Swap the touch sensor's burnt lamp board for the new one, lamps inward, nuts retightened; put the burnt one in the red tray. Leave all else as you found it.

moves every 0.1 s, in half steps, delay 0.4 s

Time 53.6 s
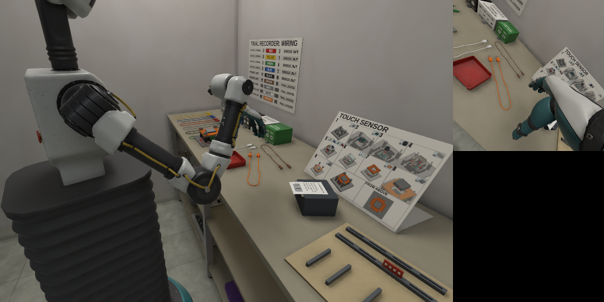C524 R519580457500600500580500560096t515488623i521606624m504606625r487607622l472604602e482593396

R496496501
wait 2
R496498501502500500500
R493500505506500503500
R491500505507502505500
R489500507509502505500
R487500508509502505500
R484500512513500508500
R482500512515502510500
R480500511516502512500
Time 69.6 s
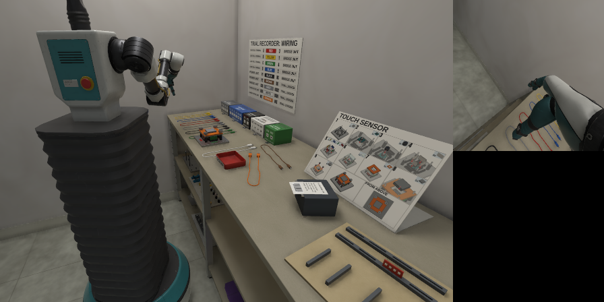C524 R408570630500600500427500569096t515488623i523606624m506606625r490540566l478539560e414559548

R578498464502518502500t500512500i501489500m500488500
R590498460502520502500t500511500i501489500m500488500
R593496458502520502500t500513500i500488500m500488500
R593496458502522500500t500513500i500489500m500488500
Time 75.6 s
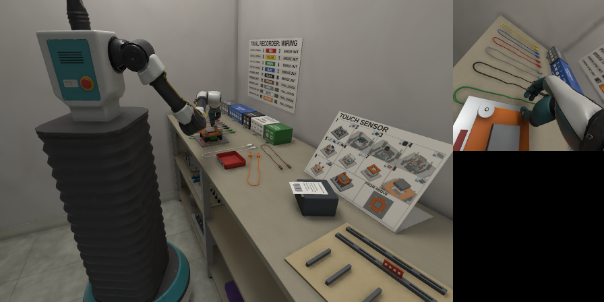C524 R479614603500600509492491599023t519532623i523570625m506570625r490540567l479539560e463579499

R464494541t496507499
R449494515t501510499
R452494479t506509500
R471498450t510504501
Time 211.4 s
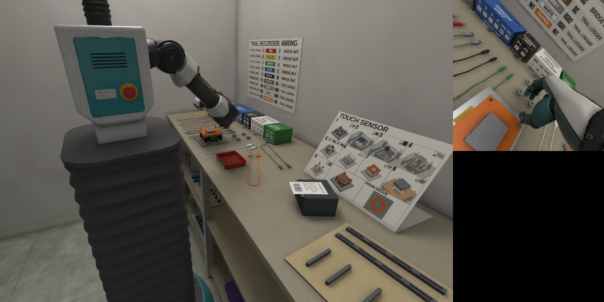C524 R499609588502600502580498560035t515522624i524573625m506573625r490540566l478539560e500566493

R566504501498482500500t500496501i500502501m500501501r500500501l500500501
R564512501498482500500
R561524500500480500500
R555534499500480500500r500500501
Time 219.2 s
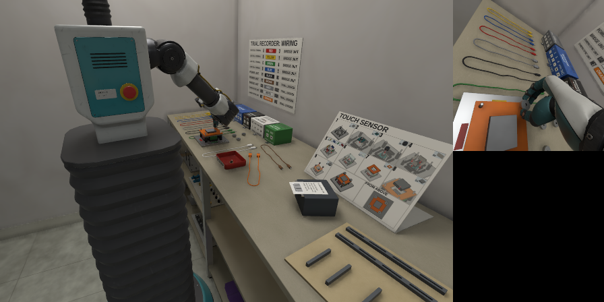C524 R483614600499600500516500599017t515529624i523561626m506560625r490543556l478541551e496567496

Rt501496500i499505500m500504500
Rt501494500i499509499m500509500r500498502l500499501
R498496498i500507500m500507500r500499503l500499503
Rt500499500i500504500r500498507l501497504
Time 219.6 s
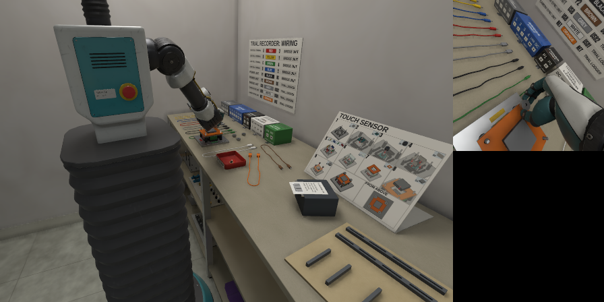C524 R483614600500600500568500573019t514527624i524562626m506561625r490543556l478541551e480573501

Ri501500500l501499505
R498498498505500495500r500500504
R498498500512500489500t500501500r500500502l500500502
R496498499512500489500r500500502l500500502
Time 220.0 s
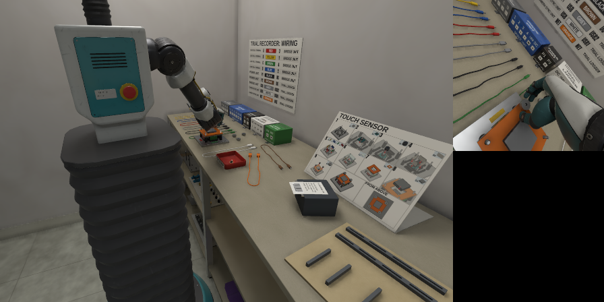C524 R483614600500600500568500573032t515522624i523570625m506569625r490542558l478541552e479574501

R498496500507500493500
R498498498l501500502
Rr500499501
hold
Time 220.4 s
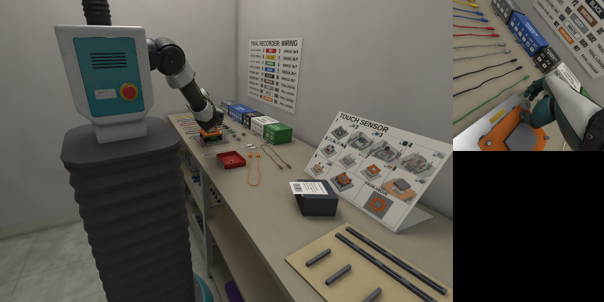C524 R483614600504600505568494573032t515523624i524570625m506570625r490541564l478539557e478575500

R499496504
R499496524
R500496542
R518496547
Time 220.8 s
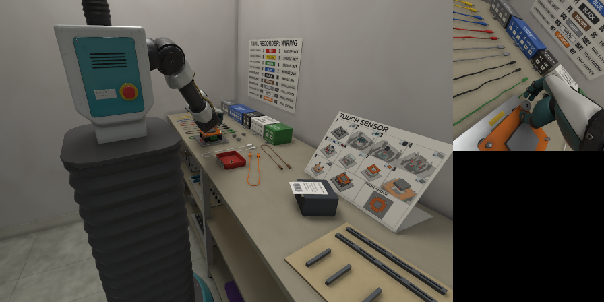C524 R483614601506600506568491573032t515523624i524570625m506570625r490541566l479539559e478576499

R540496532t500506499
R550496503t499507499
R544496474t497507499
R515498448t495503500
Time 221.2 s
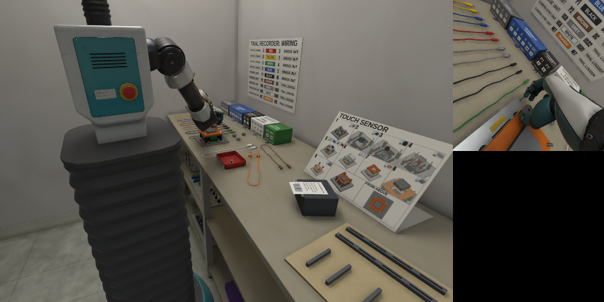C524 R483615605506600506568492573036t515519625i524570625m506570625r490540566l479539560e474574503

R486498444t494499500
R457498462t497496501
R445498490t499493501
R456496524t501494501
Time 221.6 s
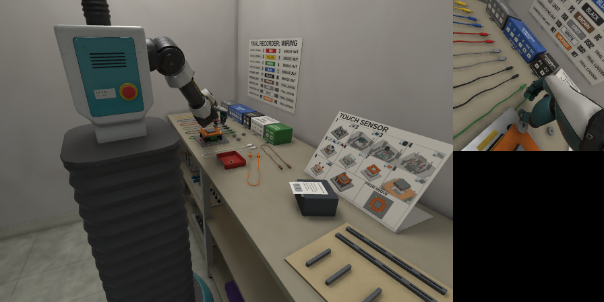C524 R490614608506600506568491573027t519527624i524570625m506570625r490540566l479539560e478571505

R481498548t504495501
R513498550t506499501
R539498536t507505500
R552496503t503509499
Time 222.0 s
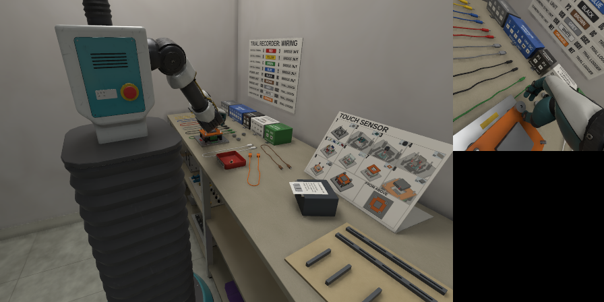C524 R484615601506600506568491573030t509525624i524570625m506570625r490540566l479539560e477575501

R544496474t499510499
R517496450t495507499
R486498444t492501500
R457498460t493495501
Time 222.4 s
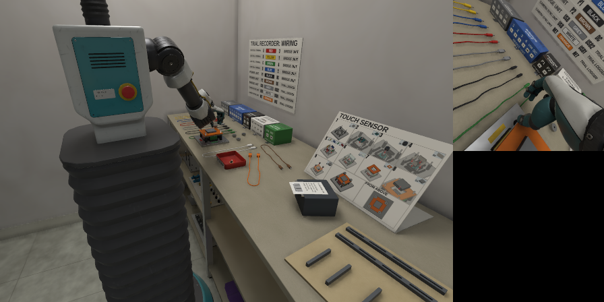C524 R485615609506600506568492573039t518516625i524570625m506570625r490540566l479539560e474572507

R445500488t496490502
R455500522t500489502
R478498545t505492501
R511498550t507498500
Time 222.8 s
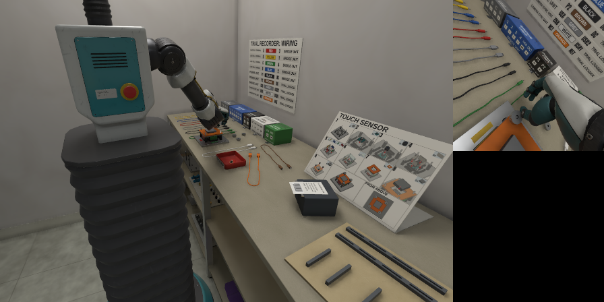C524 R490614602506600506568491572021t515534622i524570625m506570625r490540566l479539560e482574499

R539498538t508504500
R552498507t504508499
R544496474t500510499
R517496448t495508499
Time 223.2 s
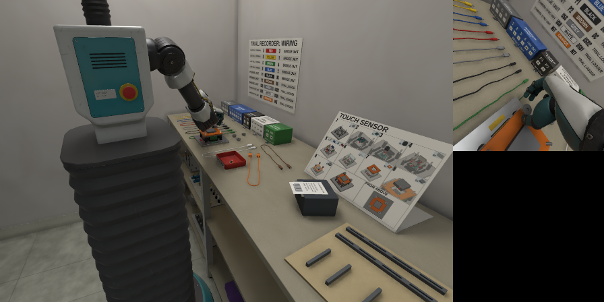C524 R483615605506600506568492573040t511515625i524570625m506570625r490540566l479539560e474573505

R488498442t492502500
R457500460t491495501
R444500482t494490502
R458500498t499488503
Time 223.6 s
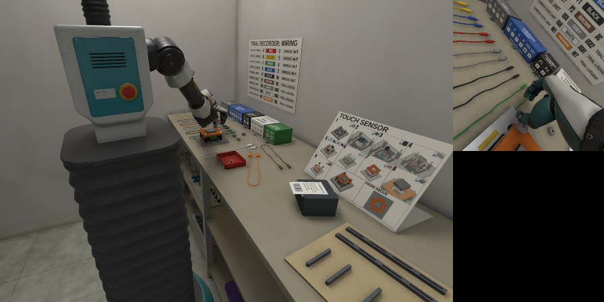C524 R490615608506600506568491573030t523525624i524570625m506570625r490540566l479539560e478572505

R479498505t504491502
Rt504496501
Rt503499500
R501496496t502502500
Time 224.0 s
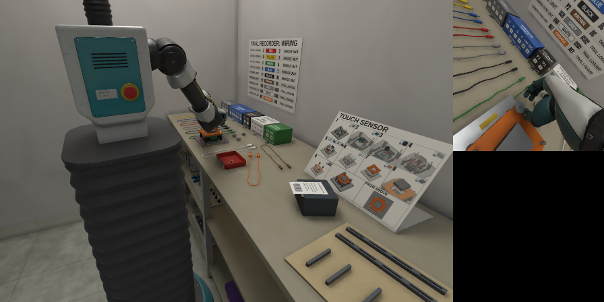C524 R486615600506600506568491573026t509529623i524570625m506570625r490540566l479539560e480575499

hold
R498496502
R495496522
R498496542
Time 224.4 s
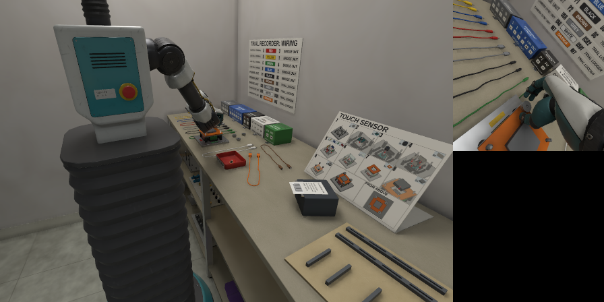C524 R483615601506600506568491573034t514521625i524570625m506570625r490540566l479539560e478575500

R518496545t500503499
R540496532t500506499
R550496503
R544496474t497506499
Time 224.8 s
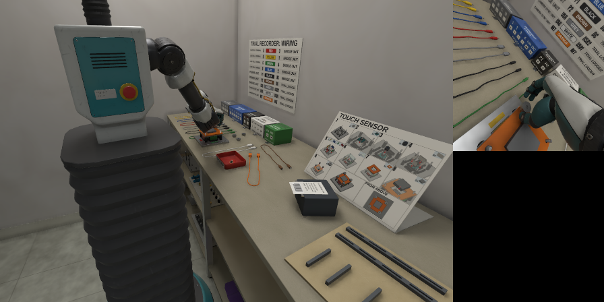C524 R483615603506600506568491573034t515520625i524570625m506570625r490540566l479539560e474574503

R513498449t496502499
R484498443t495499500
R457496464t497497500
R446498484t499493501
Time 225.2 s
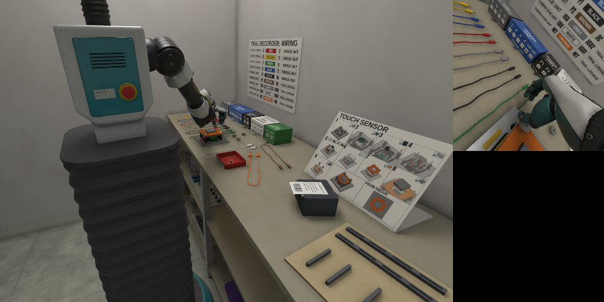C524 R489615609506600506568491573029t518526624i524570625m506570625r490540566l479539560e478571505

R460498500t501494501
R479498503t504495501
Rt503498501
Rt502500500
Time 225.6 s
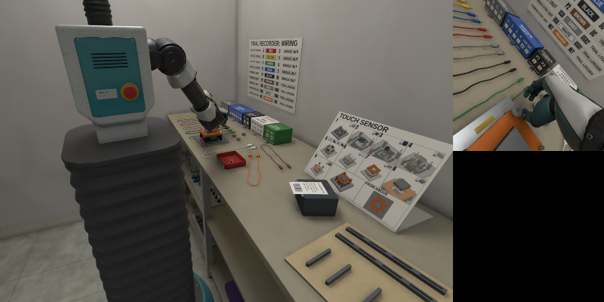C524 R488615601506600506568491573026t512529623i524570625m506570625r490540566l479539560e481574499

Rt501501500
hold
R497494504
R497496522
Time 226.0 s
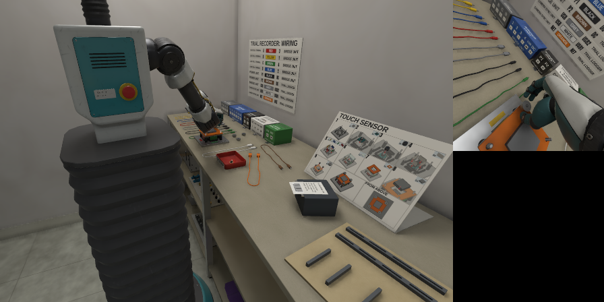C524 R483615601506600506568491573033t514522624i524570625m506570625r490540566l479539560e478576500

R498496540
R518496545t501503500
R540498534t501506500
R550498503t500508499
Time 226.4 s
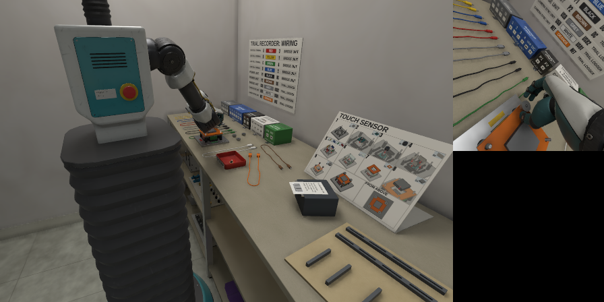C524 R483615601506600506568491573033t514522624i524570625m506570625r490540566l479539560e476575501

R544496474t497507499
R515496448
R484498443t495499500
R457498464t498496501
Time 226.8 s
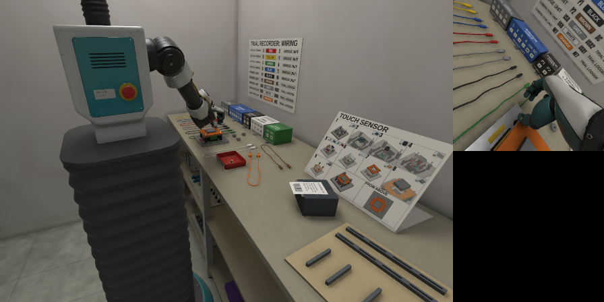C524 R485615609506600506568492573035t518520625i524570625m506570625r490540566l479539560e474572507

R445498486t499492501
R460496500t502493501
Rt504495501
Rt503499500
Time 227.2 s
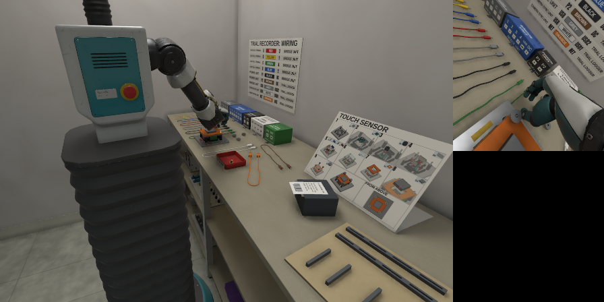C524 R489615601506600506568491573024t513531623i524570625m506570625r490540566l479539560e481574499

R500498498
Rt501501500
Rt500501500
R496496497500496502500
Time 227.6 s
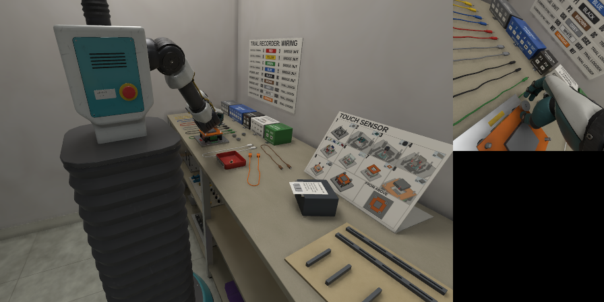C524 R483615601506600506568491573032t514523624i524570625m506570625r490540566l479539560e478575499

R496494497493486507500
R497494495486468510500
R499492496489434507500
R499492496495408503500
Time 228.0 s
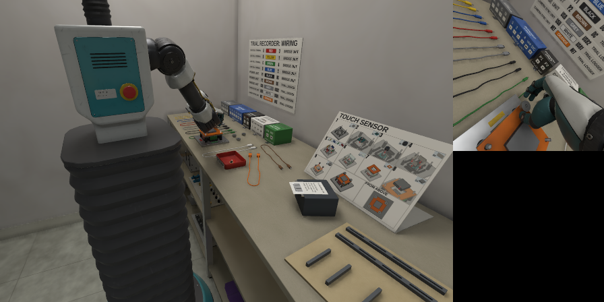C524 R483615601506600506568491573032t515523624i524570625m506570625r490540566l479539560e478575499

R501492496498398502500
R499492496500402502500
R498494498502408500500
R498496500502418500500
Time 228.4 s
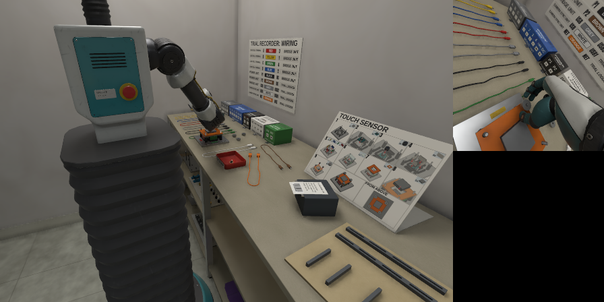C524 R482615600501600500542500591031t516524624i524570625m506570625r490540566l479539560e490571497

R498498500500424502500
R498498500500424502500
R500496500500424502500
R500498498500426500500
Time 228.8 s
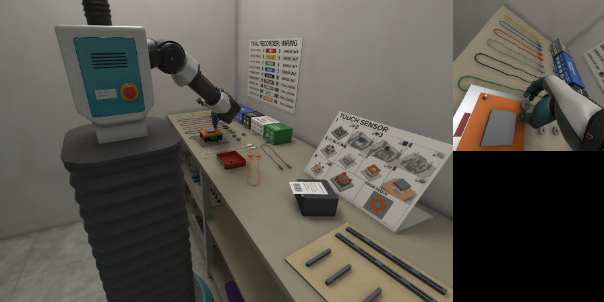C524 R483614600501600500478500598031t515524624i524570625m506570625r490540566l479539560e502561497

R496496497502442500500
R494496497502470502500
R497496495500490500500
Rt500501500i500499500m500499500
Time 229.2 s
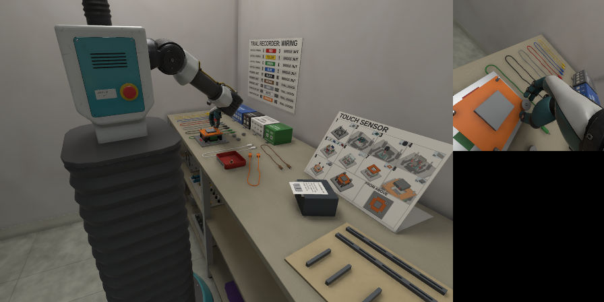C524 R483615600500600499438501578031t515524624i524570625m506570625r490540566l479539560e501557503

Rt500504500i500495500m500495500
hold
Rt500504500i500495500m500495500
Rt500504500i500495500m500495500
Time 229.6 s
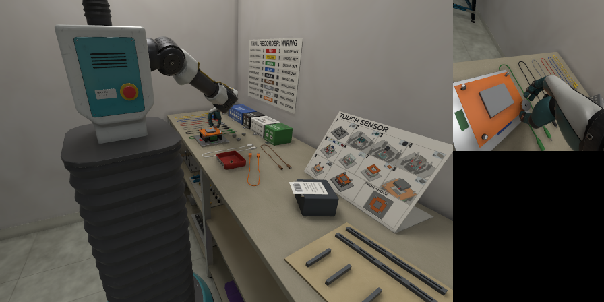C524 R482615600500600500419500559031t515524624i524570625m506570625r490540566l479539560e497555509

Ri500495500m500495500
Rt499500500i500499500m500499500
Rt500505499i499498499m500499499r500500499l500500499
Rt501509497i499496498m500497498r500500497l500500497
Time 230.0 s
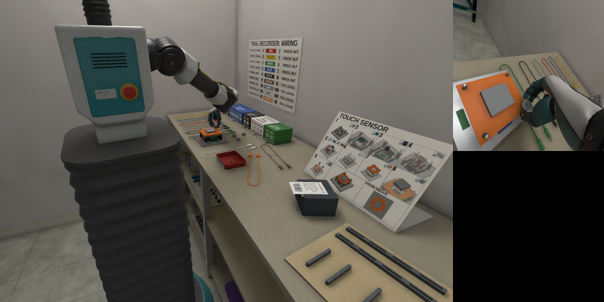C524 R483615600500600500419500559022t515528624i524565625m506565625r490540566l479539560e497555509

R500496498500518500500
R500496498500546500500t501509498i499495499m500496499r500500497l501501497
R501496496500568500500r500500497l501501497
R499496496500574500500
R498496498502574500500r500500497l500500498
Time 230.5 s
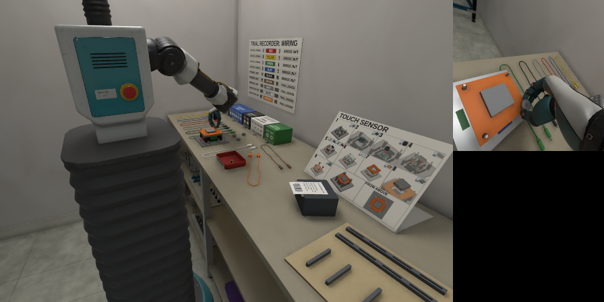C524 R483615600500600500421500562019t515529624i524563625m506563625r490540564l479539557e498556508

R496496497502574500500
R496496497500578500500i499494498r500501497l500500498
R496496499500588500500
R498496500500596500500
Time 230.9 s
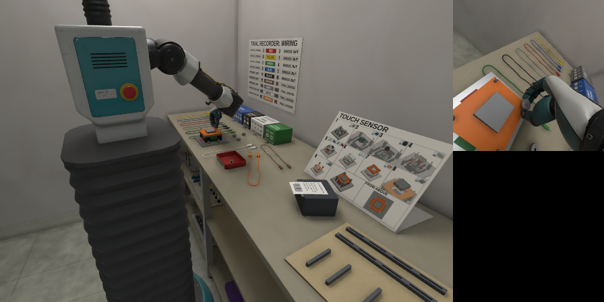C524 R483615600500600500454500589018t515530624i524563626m506563625r490540561l479540554e503558501

R498496498500604498500r500501498l500501499
R498496498498612498500
R498496500498618498500
R498496500498616500500i499495499r500502499l500501499
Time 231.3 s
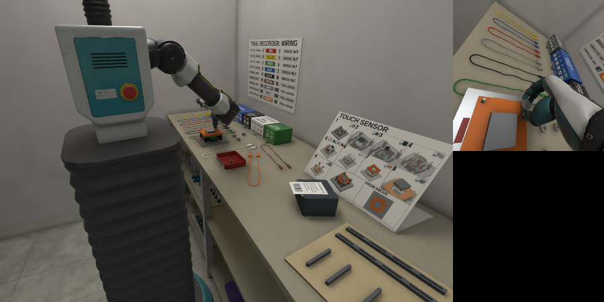C524 R483615600499600500516500599018t515529624i524563625m506563625r490541558l479540552e496568496

R496496497498614500500
R498496498498608498500
R496496497498590498500
R496496497498566498500
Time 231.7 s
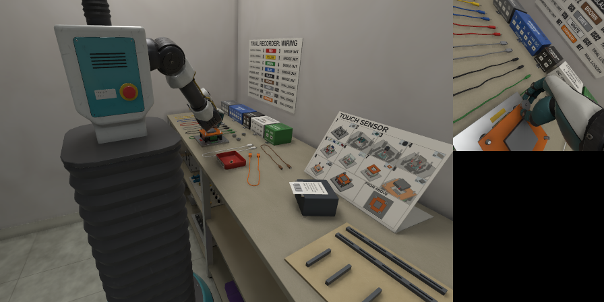C524 R483615600499600500581500559018t514529624i524562625m506562625r490542556l478541551e474574504

R498496498500554500500t504509498
R498496498500548500500
R498496498500546502500t504507498i499497499
R498496498498532502500t501503500i500499500m500499500
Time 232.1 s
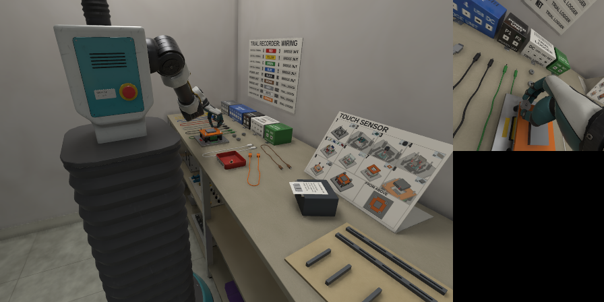C524 R483615600500600500600500506018t514529624i524562626m506562625r490543556l478542551e460567515

Rt500499500i500501500m500501500
R497496495t500497500i500503500m500503500
Rt501495500i500505500m500505500
Rt501494500i500507500m500507500r500499502l500499501
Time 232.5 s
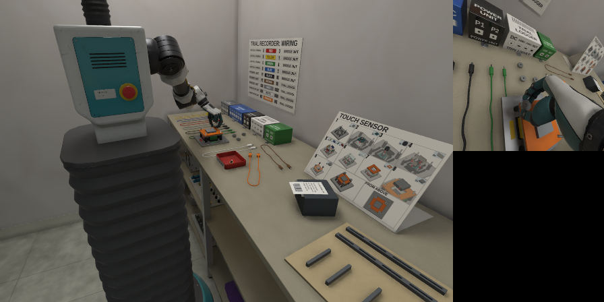C524 R483615600500600501596500474018t514529624i524562625m506562625r490543556l478542551e452556525

Rt501498500i500505500r500498506l501498505
Rt501500500m500502500r500499505l500498504
Rt501501500r500499503l501498504
Rr500498504l501499504
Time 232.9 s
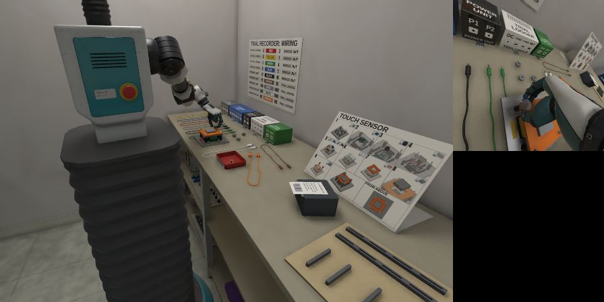C524 R483615601500600500596500471027t513525624i524566626m506567626r490543556l478542551e450551528

hold
Rl500501503
Rr500500502l500500501
Rl500500501
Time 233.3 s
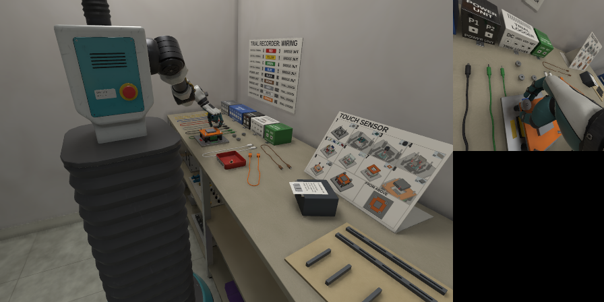C524 R482615600500600500596500471032t514523624i524570626m506570626r490541561l479539556e450552528

hold
Rr500501501
R501494494
hold
R499494492
R499494494
hold
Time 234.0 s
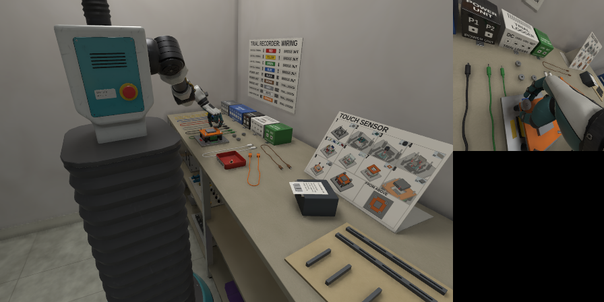C524 R482615600500600500596500471031t515524624i524570626m506570626r491540566l479539559e450551528

hold
R499494496500480500500
R499494496502462500500
R501494494500450500500
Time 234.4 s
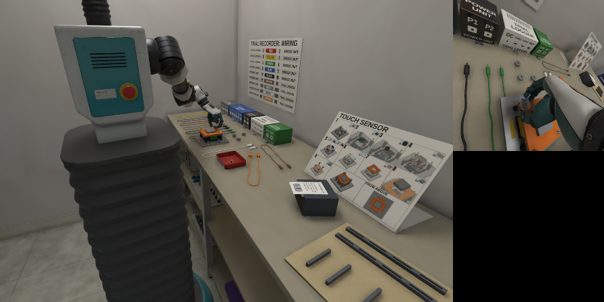C524 R483615600500600499596500471031t515524624i524570626m506570626r491540566l479539559e451553527

R501492496500450500500
R499492496500440500500
R499494496502420500500
R500494498502404500500
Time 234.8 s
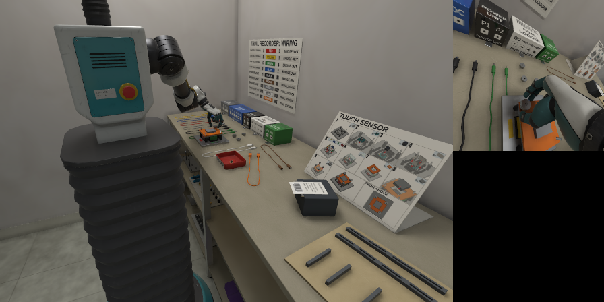C524 R482614600500600500600500491031t515524624i524570626m506570626r491540566l479539560e456562520

R500494498500392500500
R500494498500386500500
R499494496502384502500
R498494498502386502500
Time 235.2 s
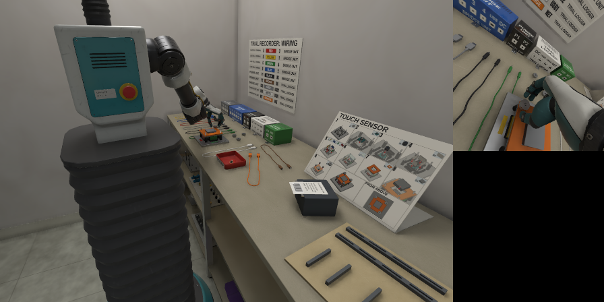C524 R483614600500600500594500534031t515524624i524570626m506570626r491540566l479539560e464570512

R498496498500392502500
R498498500500400502500
R500498500502412502500
R500496502502420502500
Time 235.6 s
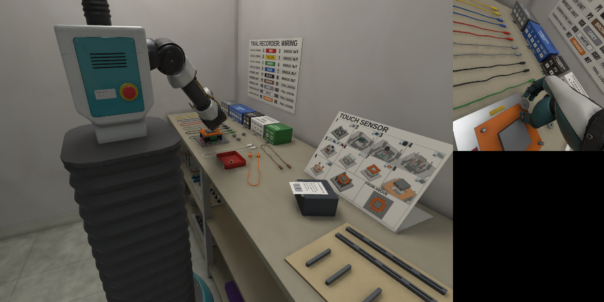C524 R483614600501600500543500590031t515524624i524570626m506570626r491540566l479539560e485573499

R502498500500424502500
R502498500500426502500
R502498500500426502500
R500496500500426502500t500501500i500498500m500498500
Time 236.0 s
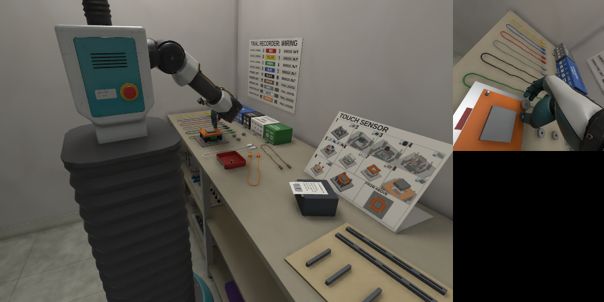C524 R482614599501600500478500597031t515524624i524570626m506570626r491540566l479539560e501563496

R496494499500442502500t500505500i500494500m500494500
R494494497502470502500
R497496495500492500500t500505500i500494500m500494500
Rt500502500i500494500m500494500
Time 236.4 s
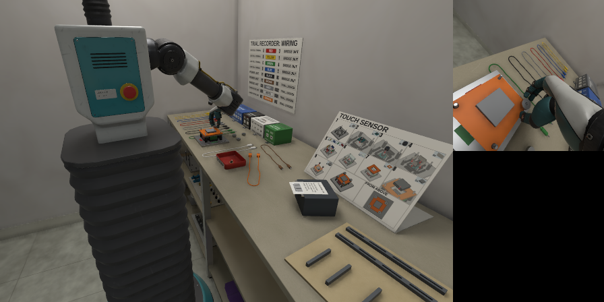C524 R483615600501600500428501570031t515524624i524570626m506570626r491540566l479539560e500556505

Rt500499500i500494500m500499500
Ri500493500
Rt501505499i499498499m500496498r499500499
Rt501510498i499496498m500493498r499500497l500500498
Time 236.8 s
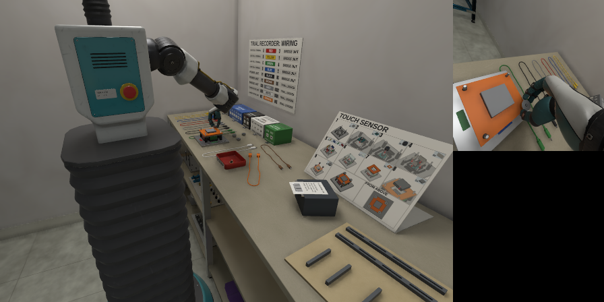C524 R482614600500600500419500559020t515528625i524563626m506564626r491540566l479539560e498555508

R503498496500518498500t501510498m500493498l501500497
R503498496500546498500t501507498m499494498r500500497
R503498496500566498500m499495498r500500497l501501497
R501496496500574500500t500507498m499494497
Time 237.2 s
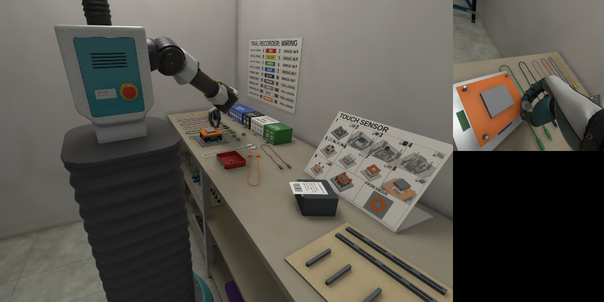C524 R482614600500600500420500559019t515528624i524560626m507563626r490540566l479539559e497555509

R501496496502576500500t500507498i499494498m500493497r500500497l500500498
R501496496502576500500r500501497l500500498
R501496496502580500500l500500498
R501498496500588500500r500501497l500501498
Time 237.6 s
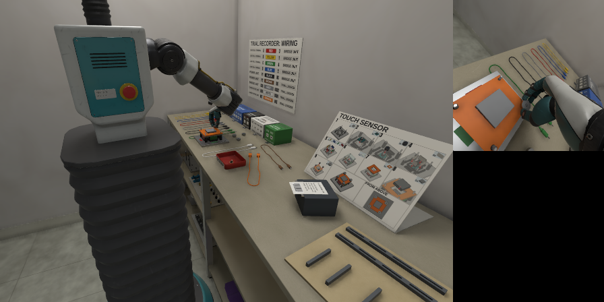C524 R482614600500600499442501581017t515530624i524561626m506564626r490540562l479540556e502557503

R501498496500598498500
R501496496500606498500
R501496496498614498500i498495498r500501499l500501499
R501498496498618498500
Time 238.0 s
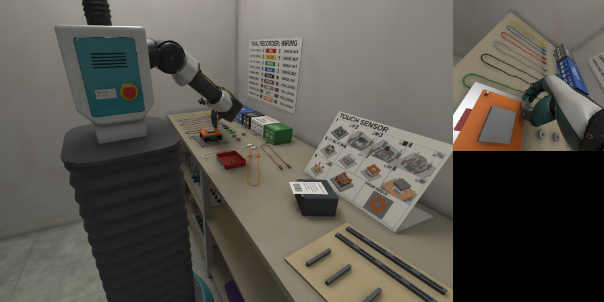C524 R482614600499600500491500600017t515530624i525561626m506564626r490541559l479540553e502562496

R499496496498618498500
R499496494498616498500i499496499r500501499
R499496494498612498500
R499496492498592498500
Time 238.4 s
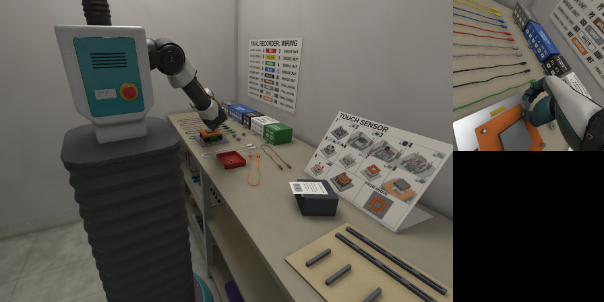C524 R482614600499600500560501580017t515529624i525561625m506563626r490542557l478541552e486572499

R499496492498572498500t505508499
R499496496500556498500i498494498
R498496498500552500500
R496496497500542500500t504505499i499497499m500498499
